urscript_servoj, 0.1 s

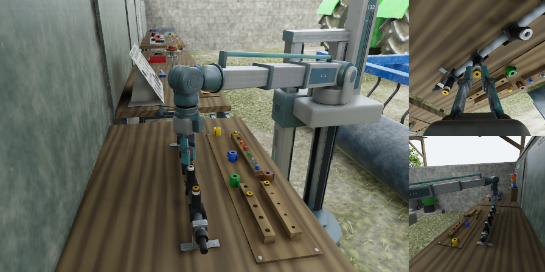R joints 58 97 195 195 0 -97 -110, 501 -711 164, 0 0 -100, -79 61 0, 17. Torso joints 651. Camera 1237 -783 568, -90 15 -41, 16 99 -1
servoj([1.0063, 1.7014, 0.195, 0.195, 0.0029, -1.7013, -1.9170])
rq_move(209)
set_torso([0.651])

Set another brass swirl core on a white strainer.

servoj([1.0064, 1.6945, 0.194, 0.194, 0.0032, -1.6943, -1.9173])
rq_move(219)
